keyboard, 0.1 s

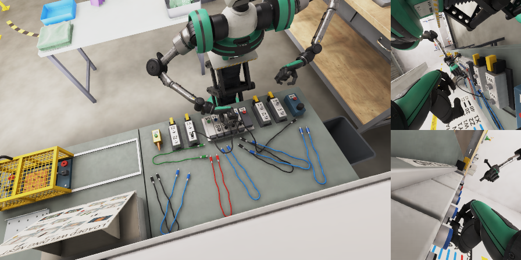R 129 907 486, 52 28 -81, 85 -3 53, 2, tips 18 34 107, 18 58 108, 6 46 62, -10 44 56, -22 42 51. L 404 825 666, -21 42 -88, 97 0 -24, 12, tips 17 -28 106, 17 -66 108, 6 -44 74, -10 -40 66, -21 -39 59. Base. Camera 992, -8 89 45, 100 9 0

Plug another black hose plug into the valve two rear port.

R> r1 x2
